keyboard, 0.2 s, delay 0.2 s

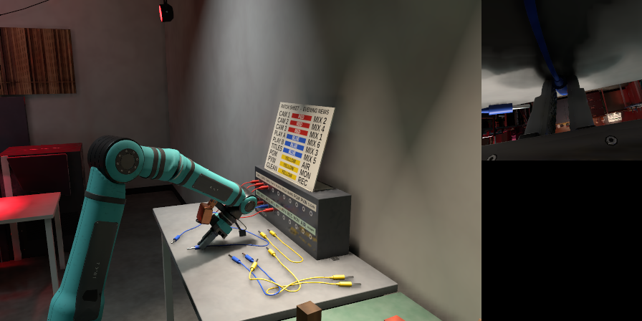R -149 588 1324, -69 68 -24, 32 0 -95, 13. Camera 604, 0 20 98, 100 1 0

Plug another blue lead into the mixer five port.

> a1 r14 w2 e1 l1 x13
